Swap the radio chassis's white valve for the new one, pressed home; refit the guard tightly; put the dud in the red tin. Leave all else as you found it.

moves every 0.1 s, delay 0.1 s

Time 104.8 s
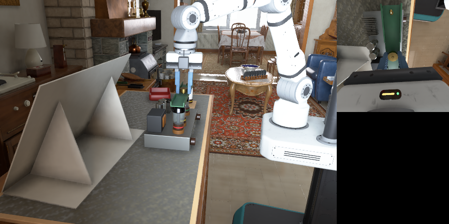C520 R512565463500600500597500476027e593489508

R501500501500563501500
R501500501500563501500
R501500501500562501500
R501500501500563501500
R501500500500563501500
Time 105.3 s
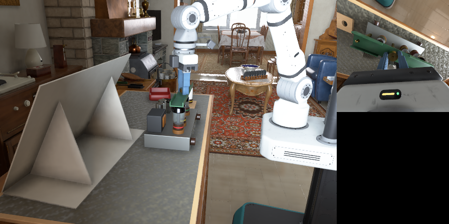C520 R512565464500600500521500402027e593489508

R501500500500563501500
R501500500500559501500
R501500500500538500500
R501500500500515500500
hold
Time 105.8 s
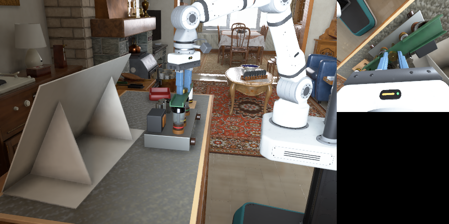C520 R512565464500600500430500429027e593489508

hold
R501500500500517500500
R501500500500534501500
R501500500500541501500
R501500500500539500500
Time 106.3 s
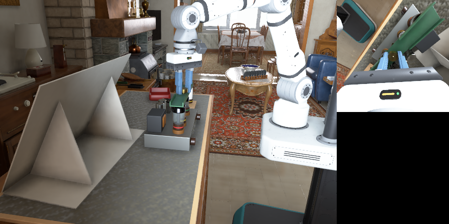C520 R512565464500600500414500448027e593489508

R501500500500525500500
R501500500500511500500
hold
hold
R501500500500516500500
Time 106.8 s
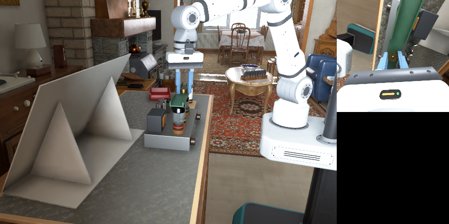C520 R513565464500600500401500483027e593489508

R501500500500533501500
R501500500500541501500
R501500500500539500500
R501500499500525500500
hold
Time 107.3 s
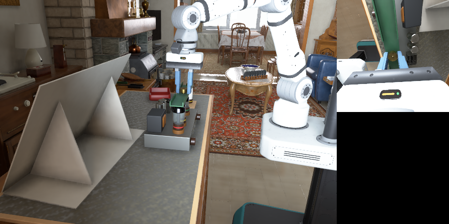C520 R513565464500600500406500533026e593489508

hold
R501500500500501500500
hold
hold
R501500500500500500515
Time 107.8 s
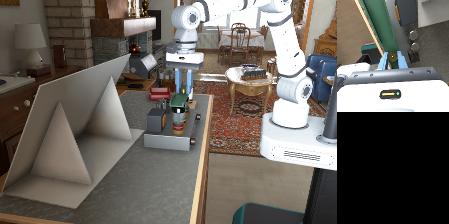C520 R513565464500600500409500541025e593489508

R501500500500495500512
R501500500500475500500
R500500500500453500500
R500500500501442500500
R499500501501439500500
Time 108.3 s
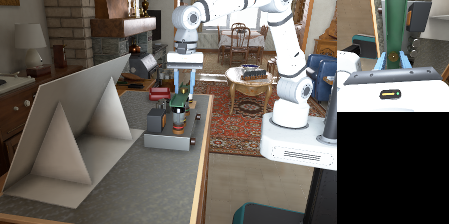C520 R513565464500600500400500498038e593489508

R498500500501439500500
R499500500501439499500
R500500501500439499500
R500500500500439499500
R501500500500440500500
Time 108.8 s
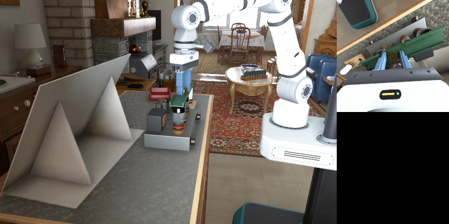C520 R513565464500600500447500415037e593489508

R501500500500440500500
R500500500501439500500
R500500500501443500480
R500500500500462500500
hold
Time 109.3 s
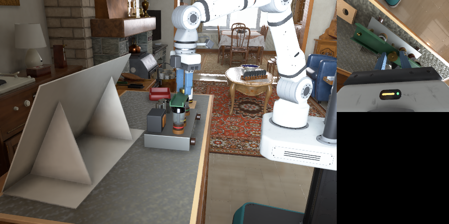C520 R513565463500600500556500417034e593489508

R500500501500511500500
R500500500501530500500
R500500500500540500500
R500500500500539500500
R499500500500525500500
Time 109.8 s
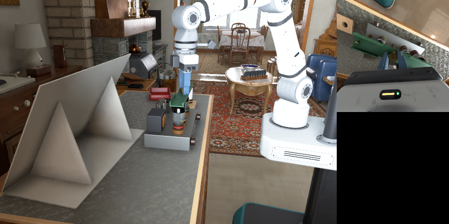C520 R513565464500600500524500403026e593489508

hold
hold
hold
R499500500500517501500
R499500500500534501500
